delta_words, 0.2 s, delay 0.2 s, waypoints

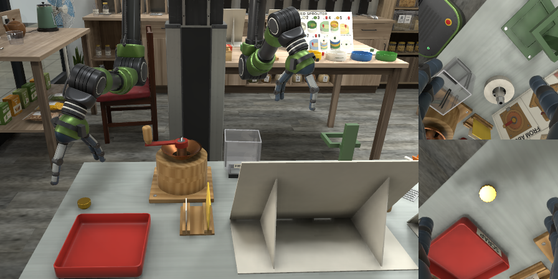R -348 487 842, 0 100 0, 53 0 85, 126, tips 0 -75 146, 12 74 147, -12 74 147. L 272 357 1047, 1 100 0, 68 -1 -73, 103, tips 0 59 148, 12 -61 148, -12 -61 148. Base. Camera 1356, 1 43 90, 100 -1 0

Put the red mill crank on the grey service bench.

R right 0 tipaway 0t500500500i500499499m500499500 L left 46 near 12 cw 8 open 3t500502499i500499499m500499499 B500500500
